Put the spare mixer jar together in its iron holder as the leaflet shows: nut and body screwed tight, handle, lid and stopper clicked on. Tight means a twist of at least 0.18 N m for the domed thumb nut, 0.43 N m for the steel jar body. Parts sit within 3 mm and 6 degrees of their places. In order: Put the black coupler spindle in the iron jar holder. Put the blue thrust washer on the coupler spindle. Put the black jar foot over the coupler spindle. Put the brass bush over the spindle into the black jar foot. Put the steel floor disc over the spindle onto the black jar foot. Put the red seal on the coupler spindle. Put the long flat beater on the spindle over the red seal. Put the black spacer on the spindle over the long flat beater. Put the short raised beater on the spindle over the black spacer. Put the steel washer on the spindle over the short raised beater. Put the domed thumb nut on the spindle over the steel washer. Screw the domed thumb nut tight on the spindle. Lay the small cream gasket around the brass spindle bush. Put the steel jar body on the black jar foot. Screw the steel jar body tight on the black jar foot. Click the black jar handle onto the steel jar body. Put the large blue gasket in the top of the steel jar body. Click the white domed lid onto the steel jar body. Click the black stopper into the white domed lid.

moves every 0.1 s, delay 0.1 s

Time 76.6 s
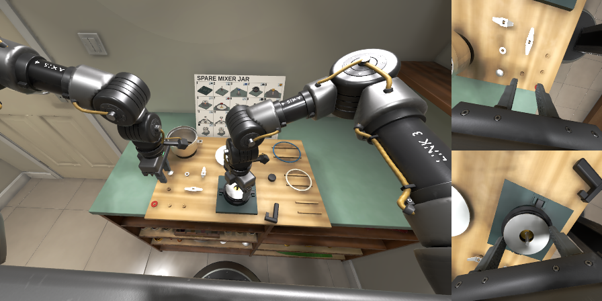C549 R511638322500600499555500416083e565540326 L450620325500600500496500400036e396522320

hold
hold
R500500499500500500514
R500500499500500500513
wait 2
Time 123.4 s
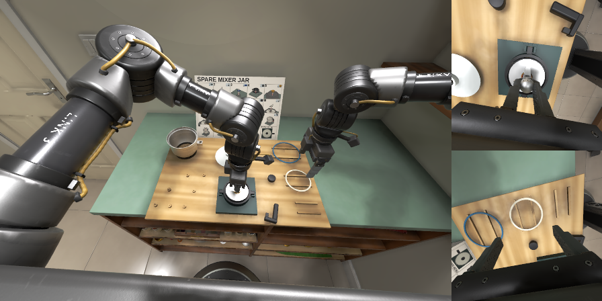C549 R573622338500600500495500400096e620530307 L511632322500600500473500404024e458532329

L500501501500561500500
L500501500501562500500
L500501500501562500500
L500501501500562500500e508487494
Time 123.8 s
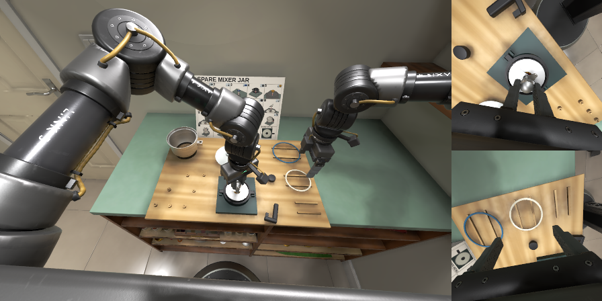C549 R573622338500600500495500400096e620530307 L511632322500600500405500469024e461526327

L500501501500563500500
L500501500500562500500e505495497
L500501500500562500500
L500501500500562500500e501501500
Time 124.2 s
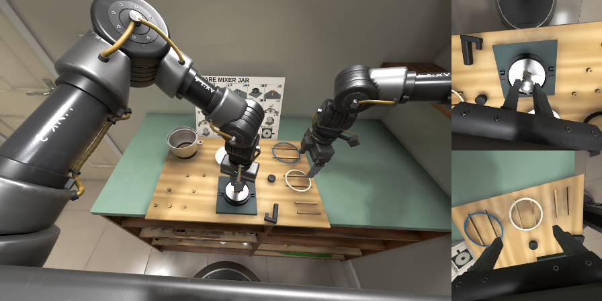C549 R573622338500600500495500400096e620530307 L511632323500600500411500545024e463523326

L500501500500562499500
L500501500500562499500e499503501
L500501500500562500500e500503501
L501501500501562500500
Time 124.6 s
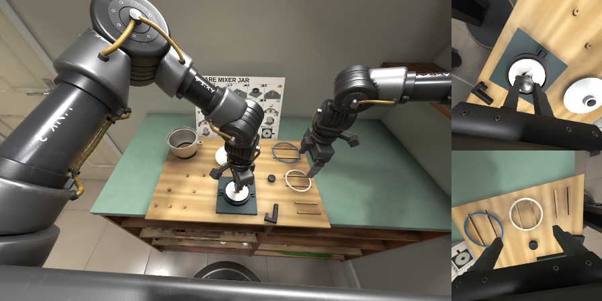C549 R573622338500600500495500400096e620530307 L511632322500600500478500598024e463522325

L500501500500562500500e501501500
L500501500500562500500
L500501500500562500500e499503501
L500501500500563499500
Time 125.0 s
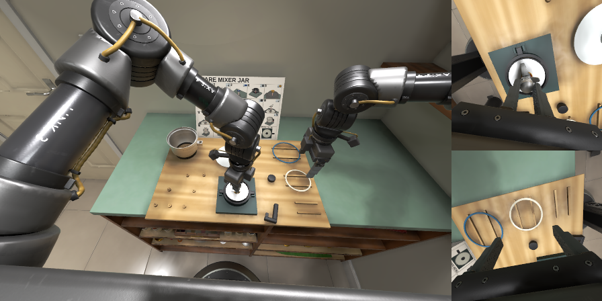C549 R573622338500600500495500400096e620530307 L511632322500600500562500579024e464522325

L500501500500561499500
L500501500500557500500
L500501500501537500500
L500501500500515500500
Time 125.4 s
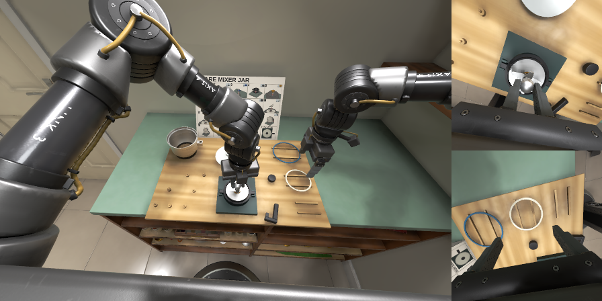C549 R573621338500600500495500400096e620530307 L511632322500600500600500504024e465520324

hold
hold
hold
L500501499500500500514
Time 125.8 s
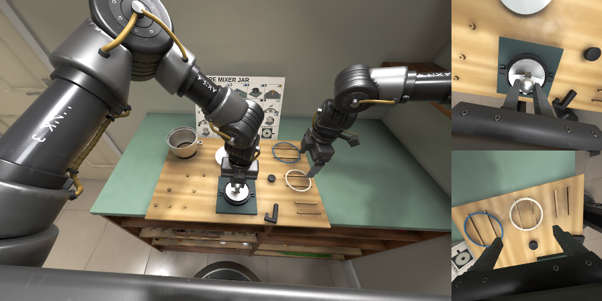C549 R573621338500600500495500400096e620530307 L511632322500600500599500490024e466519323

L500501500500500500510
hold
hold
L500500500500486500500
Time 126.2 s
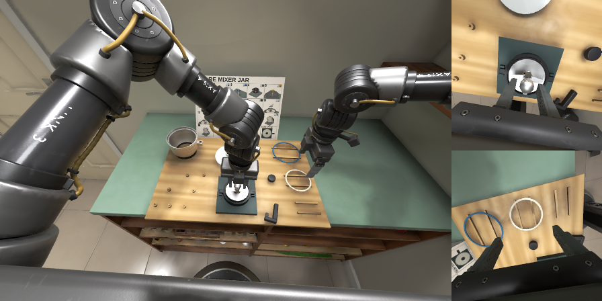C549 R573622338500600500495500400096e620530307 L511632322500600500599500490035e466519323

L500500499500463500500
L500499500500445500500
L500499501501438500500
L500500501501438500500
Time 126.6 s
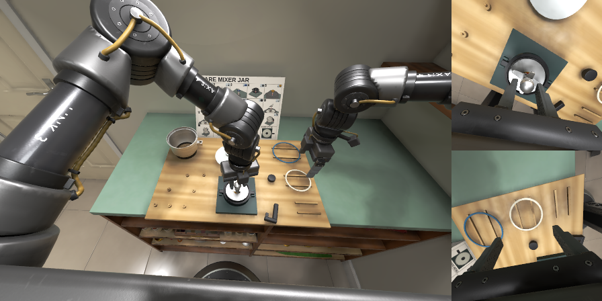C549 R573621338500600500495500400096e620530307 L511632322500600500590500544034e463523326

L500500500500438500500e495511505
L500500500500439500500
L500500499500438500500
L500500499500438500500
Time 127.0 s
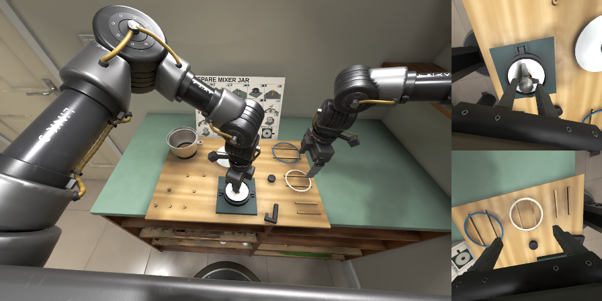C549 R573622338500600500495500400096e620530307 L511632322500600500533500594034e461527328

L500500500500439500500
L500500500500439500500
L500500500500438500500e496510503
L500500500500439500500
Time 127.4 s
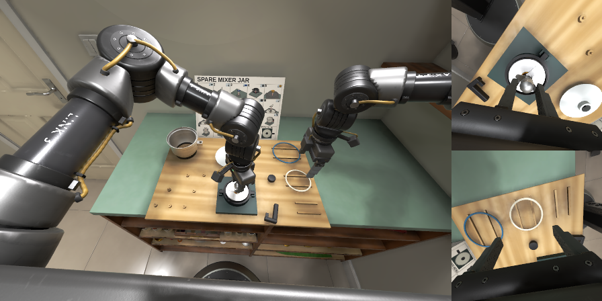C549 R573622338500600500495499400096e620530307 L511632322500600500448500585034e458533330

L500500500500439500500
L500500500500439500500
L499500500500438501500e499503501
L499500500500438501500e503498499
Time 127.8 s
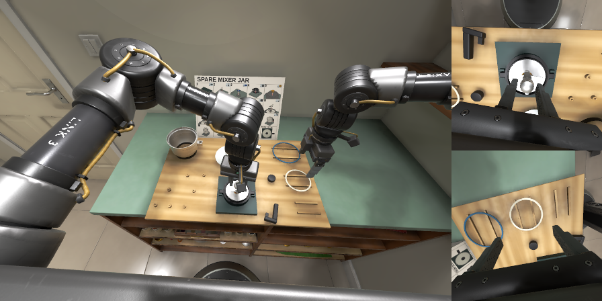C549 R573622338500600500495500400096e620530307 L511632322500600500401500514034e456538331

L500500499500437500500
L501500499500438500500e500498500
L500500499500439500500
L500499500500438500500e502498499
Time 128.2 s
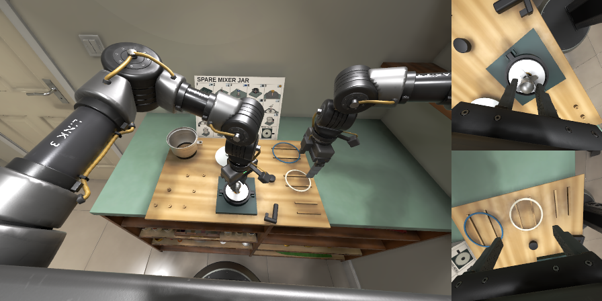C549 R573622338500600500495500400096e620530307 L511632322500600500427500432034e456538331

L499500500500438500500e501496499
L500500500500438500500
L500500499500439500500e500499500
L500500500500439500500e500499500
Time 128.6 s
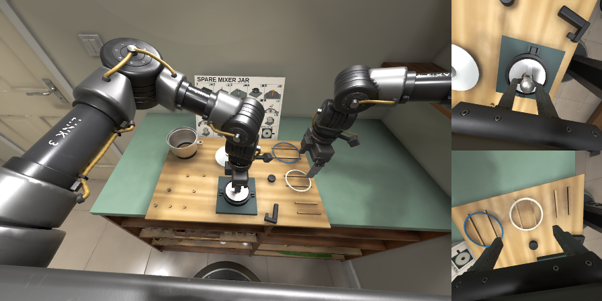C549 R573622338500600500495500400096e620530307 L511632322500600500507500400034e457538331

L499500500500438500500
L500500500500452500500
L500500500500476500500
L500499500500493500465
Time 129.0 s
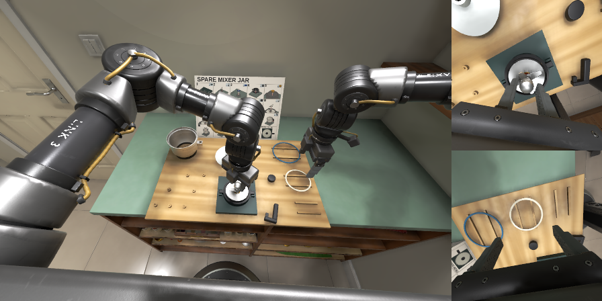C549 R573622338500600500495500400096e620530307 L511632322500600500577500437034e456540331

hold
hold
hold
L500500500500513500500
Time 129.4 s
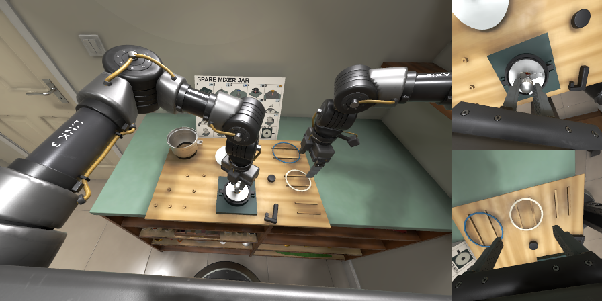C549 R573622338500600500495500400096e620530307 L511632322500600500581500442025e456540331

L500500500500537500500e503490498
L500500500500555500500
L500500500500561500500
L500500500500562500500e504487497
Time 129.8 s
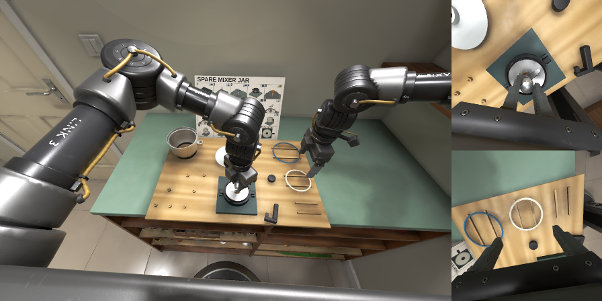C549 R573622338500600500495500400096e620530307 L511632322500600500538500408025e457536331

L500500500500561500500
L500500500500562500500
L500500500500562500500e505487496
L500500500500562500500
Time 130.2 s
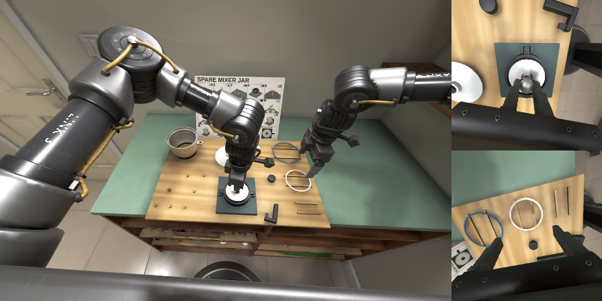C549 R573622338500600500495500400096e620530307 L511632322500600500453500412025e459531329

L500500500500562500500
L500500500500562500500e507485494
L500500500500562500500
L500500500500563499500
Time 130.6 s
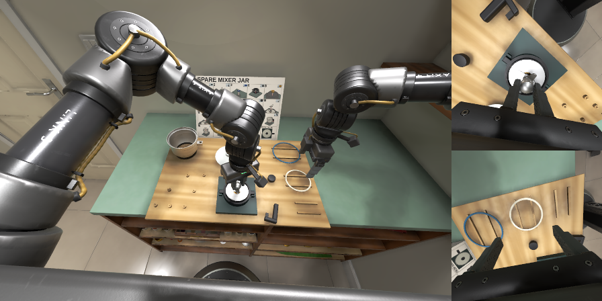C549 R573622338500600500495500400096e620530307 L511632322500600500402500480025e462525327

L500500500500562499500
L500500500500562500500e503494497
L500500500500561500500
L500500500500562500500e499501501
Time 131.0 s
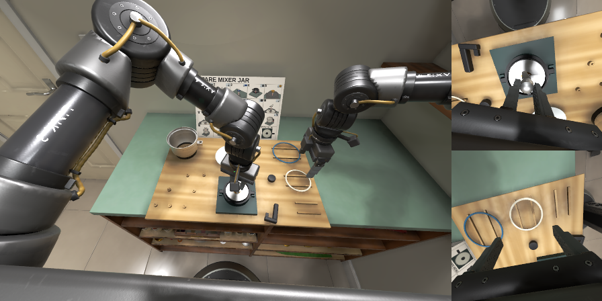C549 R573622338500600500495500400096e620530307 L511632322500600500417500555025e464523325

L500500500500562499500
L500500500500561499500e498501501
L500500500500561500500e500500500
L500500500500561500500e501502500
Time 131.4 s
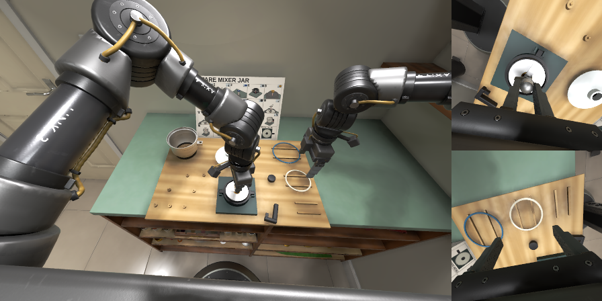C549 R573622338500600500495500400096e620530307 L511632322500600500490500600025e464523325

L500500500500562500500e500501500
L500500500500563500500
L500500500500562500500e501501500
L500500500500561500500
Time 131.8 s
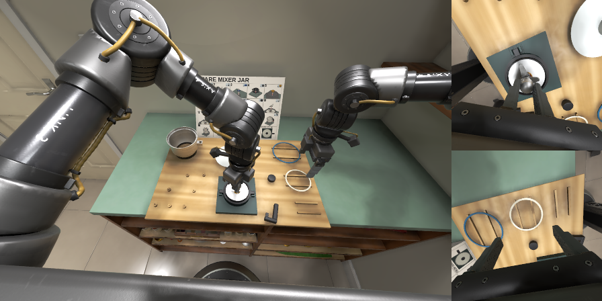C549 R573622338500600500495500400096e620530307 L511632322500600500571500571025e464522325

L500500500500561500500
L500500500500548500500
L500500500500526500500
hold
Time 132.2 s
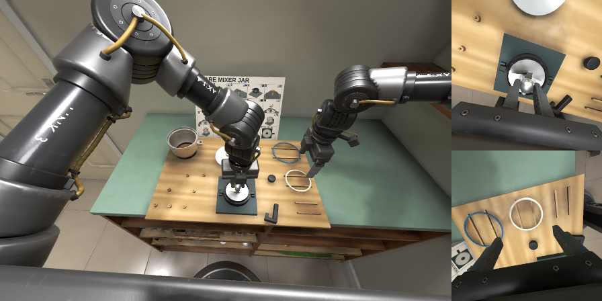C549 R573622338500600500495500400096e620530307 L511632322500600500600500497025e465520324

hold
hold
L500500500500500500515
L500500500500500500510
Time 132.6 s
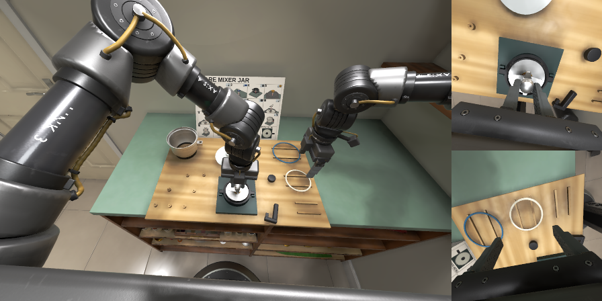C549 R573622338500600500495500400096e620530307 L511632322500600500600500490025e466520324

hold
hold
L500500500500487500500
L499500500500463500500
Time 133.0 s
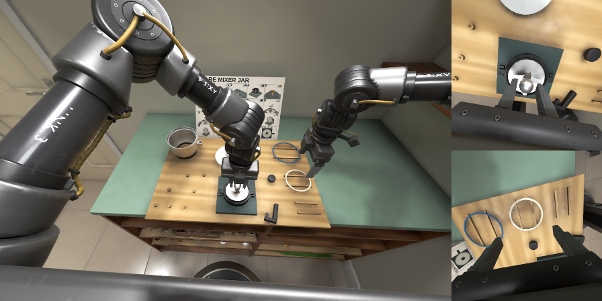C549 R573622338500600500495500400096e620530307 L511632322500600500600500492035e466520324

L500500500500445500500
L500500500500439500500
L500500500501439500500
L499500500501438500500e494511505
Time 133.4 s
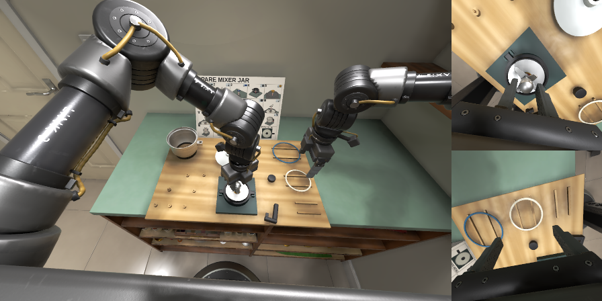C549 R573622338500600500495500400096e620530307 L511632322500600500570500571035e462526327

L500500499500438500500
L500500499500439500500
L500500500500438500500
L500500501500438500500e494511504
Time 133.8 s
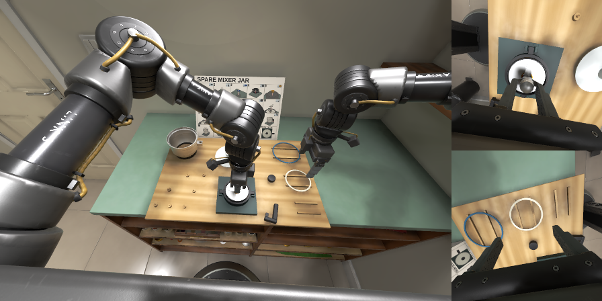C549 R573622338500600500495500400096e620530307 L511632322500600500501500600035e460530329

L500500500500438500500
L500500500500438500500
L500500499500438500500
L499500500500439500500
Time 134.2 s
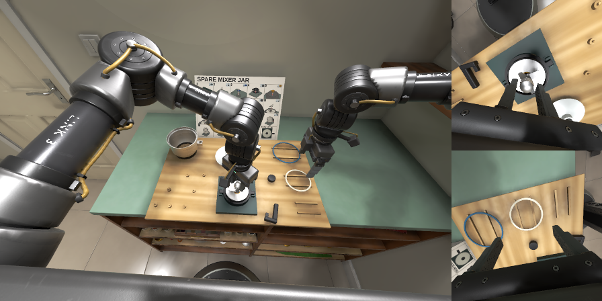C549 R573622338500600500495500400096e620530307 L511632322500600500423500564035e457535330

L500500500500438501500e498507502
L500500500500439501500e503497499
L500500499500438501500
L500500499500438500500e502498499
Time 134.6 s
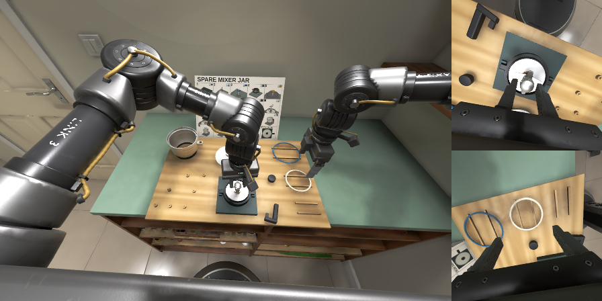C549 R573622338500600500495499400096e620530307 L511632323500600500402500481035e457538331

L500500499500438500500e499497500
L499500500500439500500
L500500500500438500500e500499500
L500500500500438500500
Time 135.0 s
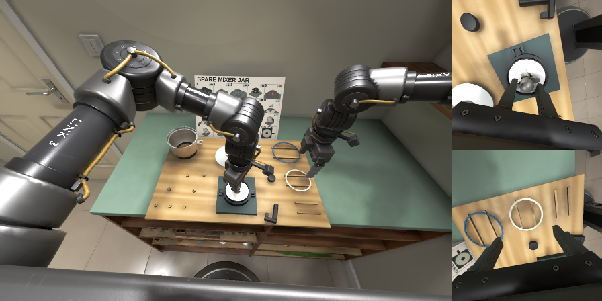C549 R573622338500600500495500400096e620530307 L511632322500600500453500412035e456538331

L500500500500438500500e500501500
L500500499500438500500e502499499
L499500500500439500500
L500500500500437500500e497507502
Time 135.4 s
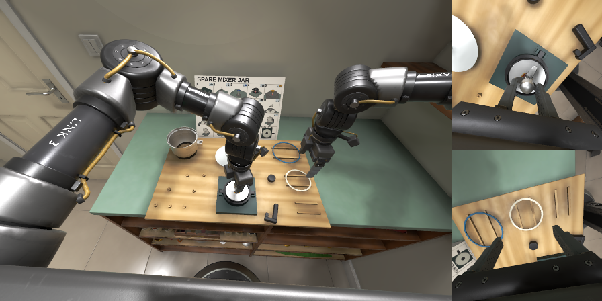C549 R573622338500600500495500400096e620530307 L511632322500600500538500407035e457538331

L500500500500451500500
L500499500500475500500
L500500500500493500465
hold
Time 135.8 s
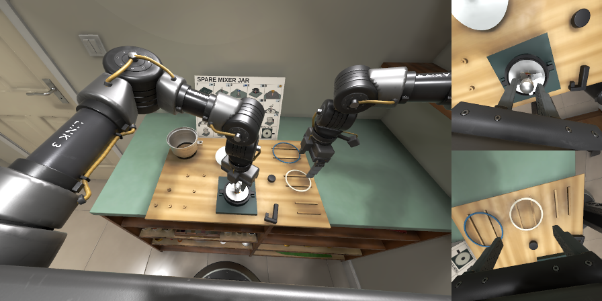C549 R573622338500600500495499400096e620530307 L511632322500600500581500442035e456541331

hold
hold
L499500499500513500500
L500500499500537500500
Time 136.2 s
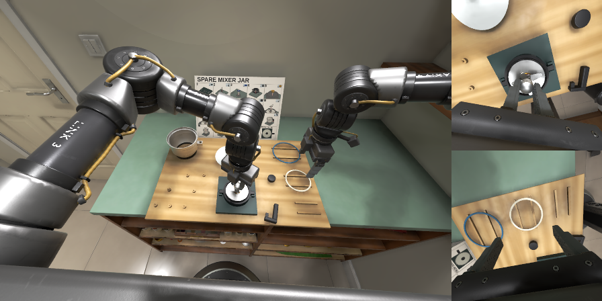C549 R573622338500600500495500400096e620530307 L511632322500600500580500440024e456541331

L500500500500555500500e502487498
L500500500500561500500
L499500500500561500500
L499500500500562501500
